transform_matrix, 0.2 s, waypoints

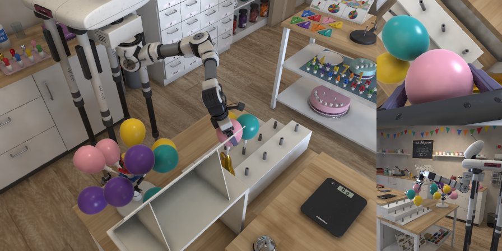R 846 -50 1060, 21 29 -93, 79 -61 -1, 105. Base. Camera 1327 -838 2004, -48 53 -70, 77 63 -5
matrix: 0.571 0.793 0.213 0.846 0.739 -0.609 0.289 -0.050 0.359 -0.008 -0.933 1.060; gripper: 0.105
base: 0.000 0.000 0.000

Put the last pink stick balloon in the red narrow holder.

matrix: 0.631 0.743 0.224 0.827 0.703 -0.669 0.241 -0.060 0.329 0.006 -0.944 1.076; gripper: 0.100
